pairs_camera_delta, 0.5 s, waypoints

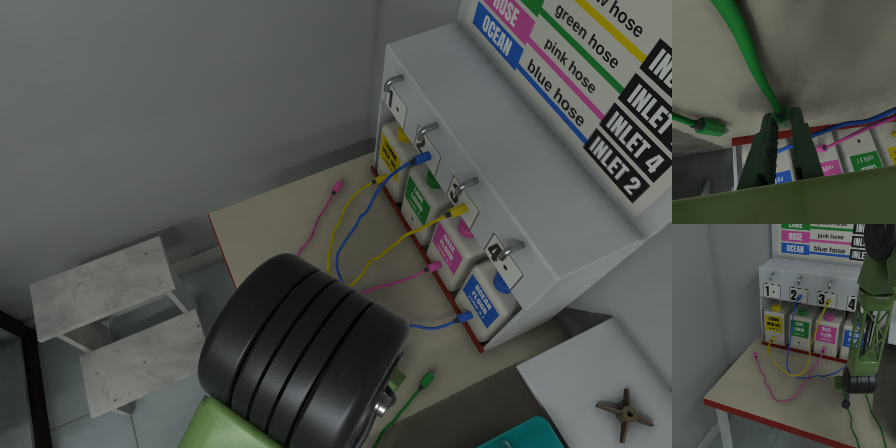R 123 263 996, 48 -10 87, -74 -59 33, 16. Base. Camera 1015, -1 -48 -88

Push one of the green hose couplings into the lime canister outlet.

position x=-41 y=-70 z=-64 rotation rx=-0.1 ry=-5.1 rz=-9.6 grip=-16 | base forward=+0 left=+0 turn_left=+0.0
